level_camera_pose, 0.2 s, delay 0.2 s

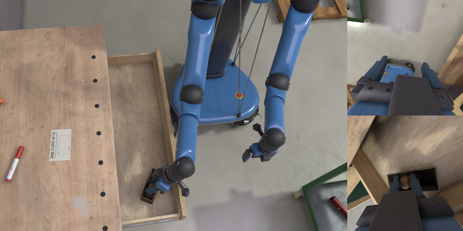R 17 1332 308, -50 86 -12, 35 32 88, 29. L 460 1343 448, 0 100 0, -99 0 -15, 94. Camera 1399, 7 90 42, 100 -8 0
R504833327450586488535532588029 L615836362500600500401500485094

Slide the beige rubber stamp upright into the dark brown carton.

R504833327450586488535532588042
